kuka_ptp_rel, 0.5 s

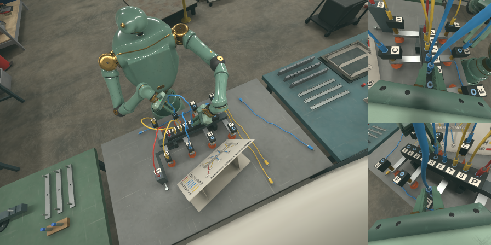R joints 39 17 -45 130 64 -109 56, 433 3 169, 51 52 -69, 71 -70 0, 15. L joints 81 26 -73 59 147 -95 -49, 569 86 163, -18 -70 -69, -97 25 0, 15. Torso joints 347. Base. Camera 1064 -49 1087, -49 8 -87, 38 92 -13

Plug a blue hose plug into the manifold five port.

R: PTP_REL {A1 -2.10, A2 0.42, A3 0.51, A4 -0.08, A5 -1.78, A6 1.77, A7 -2.28}
R: GRIP(0.2)
L: PTP_REL {A1 -0.92, A2 0.71, A3 0.15, A4 0.84, A5 -0.53, A6 0.53, A7 -0.54}
L: GRIP(0.0)
